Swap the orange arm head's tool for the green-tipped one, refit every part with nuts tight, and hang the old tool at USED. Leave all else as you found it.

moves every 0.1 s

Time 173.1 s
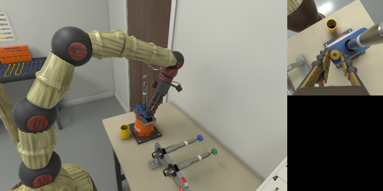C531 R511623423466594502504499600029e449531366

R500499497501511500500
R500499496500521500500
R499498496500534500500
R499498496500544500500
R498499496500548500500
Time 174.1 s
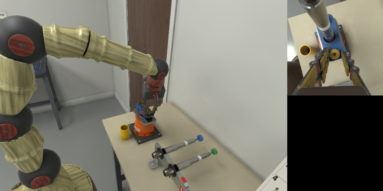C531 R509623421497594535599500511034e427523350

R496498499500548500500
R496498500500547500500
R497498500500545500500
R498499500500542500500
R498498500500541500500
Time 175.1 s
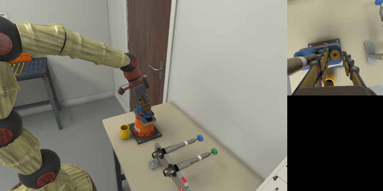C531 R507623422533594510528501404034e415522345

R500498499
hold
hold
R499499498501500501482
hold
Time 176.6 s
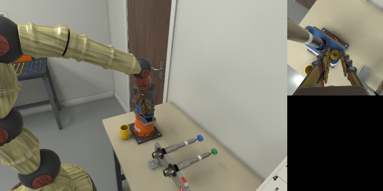C531 R508623421512593533592502462026e416522345

R502498498499454499500
R502498499500452499500
R502498499500451498500
R502498500501451498500
R502498500501451499500
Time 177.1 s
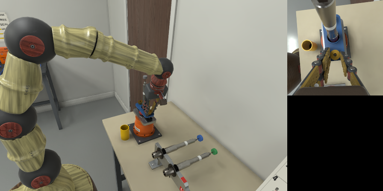C531 R510623421483593531589501545026e431524352

R502498501501450499500
R502498501501450499500
R501498501501450499500
R501498501501452499500
R500498501502460499500
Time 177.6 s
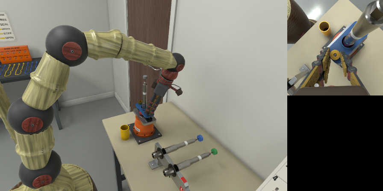C531 R510623423466594507522500598026e447530363

R500498501502470499500
R500498500502483499500
hold
hold
R500498499501501500514
R500498499500501500507
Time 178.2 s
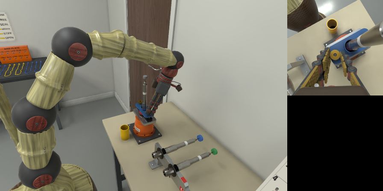C531 R510623423466594501501499600026e449531367

R500498499500502500500
R500498498501504500500
R500498497501512500500
R500499496500521500500
R499499496500534500500
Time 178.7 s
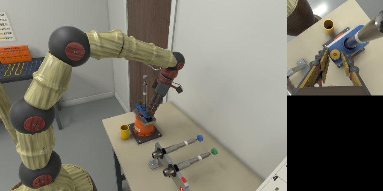C531 R511623423466594507518499598033e447530364

R499499495500544500500
R498498495500549500500
R498498496500549500500
R497498497500549500500
R497498497500550500500
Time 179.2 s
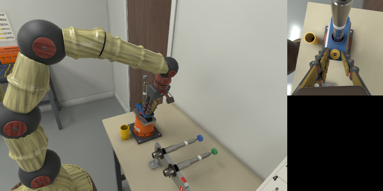C531 R510623421482594530585499553033e434525354

R497498498500550500500
R497498498500549500500
R497498499500548500500
R496498500500548500500
R497498500500545500500
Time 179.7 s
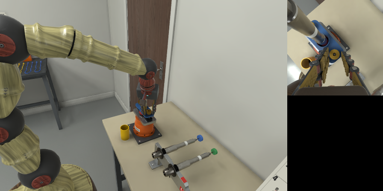C531 R509623421511594534595500469033e418522346

R497498500500542500500
R498499500500540500500
R498499500500540500500
R498498501500540501500
R499498501500535501500
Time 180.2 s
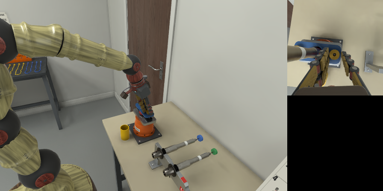C531 R507623422529594518551501414033e414522344

R499498501500528500500
R499499500501517500500
R499498499501507500500
hold
hold
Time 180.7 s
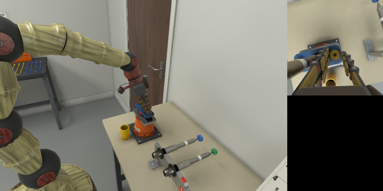C531 R507623422533594510526501403033e415522346

R500498499500499500483
hold
R500499499500498500500
R499499498500496500500
R499498498500489500500
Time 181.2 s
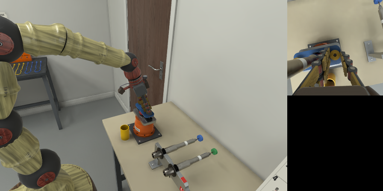C531 R507623422532594511530501405027e415522346

R500498498500480500500
R500498497500470500500
R500498497500464500500
R501498497500461500500
R501498497500460499500
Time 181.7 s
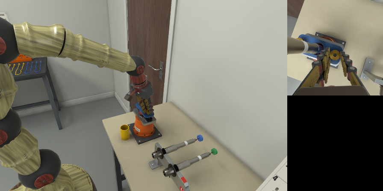C531 R508623422521594528578501437026e414522344

R501498497500460499500
R501498498500457499500
R502498498499454499500
R502498498500452499500
R502498499500451499500
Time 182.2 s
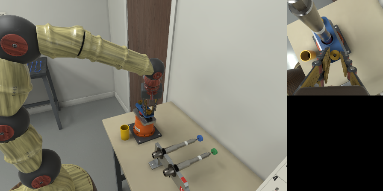C531 R509623421495594535599501512026e424523349

R502498499500451499500
R502498500500450499500
R502498500501450499500
R502498500501451499500
R502498501501451499500
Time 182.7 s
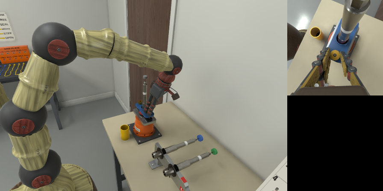C531 R510623422470594518553500585026e441528359

R501498501501452499500
R501498501501459499500
R501498500502470499500
R501498499502483500500
hold
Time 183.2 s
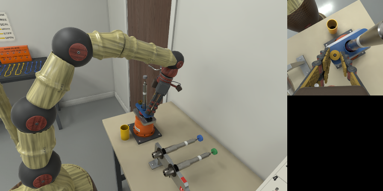C531 R510623423465594501501500600025e449531367

hold
R501498498501501499515
R501498498500502499507
hold
R501498498500504500500
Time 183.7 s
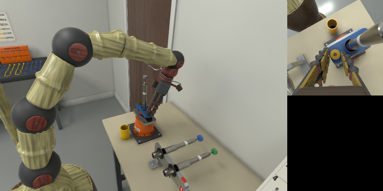C531 R511623423466594501502500600035e449531367

R500499498501512500500
R499499497501522500500
R498498495500534499500
R498498495500544500500
R498498496500549500500
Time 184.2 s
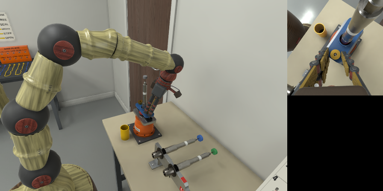C531 R510623422471594519554499584033e444528360

R498499496500550500500e474488481
R498498497500550500500e470488482
R497498498500550500500
R497499498500550500500
R497498498500549499500
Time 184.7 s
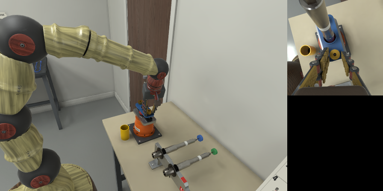C531 R509623421496594535599500511033e427523350

R497498498500548499500
R496498499500547500500
R497498500500545500500
R498498501500542500500
R498498501500541500500
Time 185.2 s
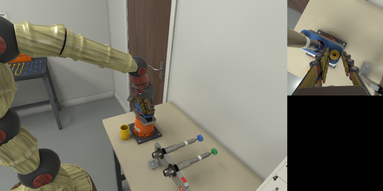C531 R508623421522594527577500437033e415522344

R498498500500540500500
R498498500501539500500
R498498501501535500500
R499499501500529500500
R499499500500517500500
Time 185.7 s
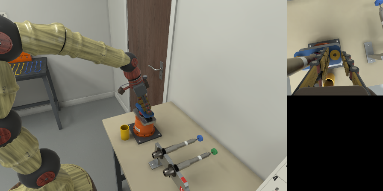C531 R507623422533594510528500404033e415522346

hold
R499497498501501500500
hold
R500498499500500501483
hold
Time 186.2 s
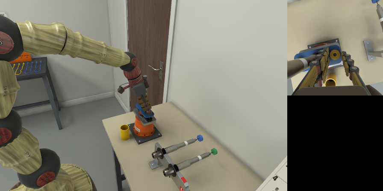C531 R507623422533594509526501403033e415522346

hold
R499499499500498500500
R499498498500497500500
R500498498501490500500
R500498498501480500500
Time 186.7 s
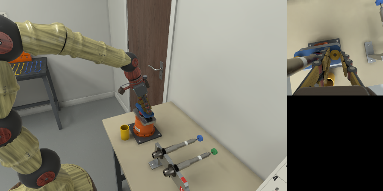C531 R507623422531594513536501407026e415521346

R500498497500470500500
R501498497500464500500
R501498497500462500500
R501498497500461499500
R501498497500460499500
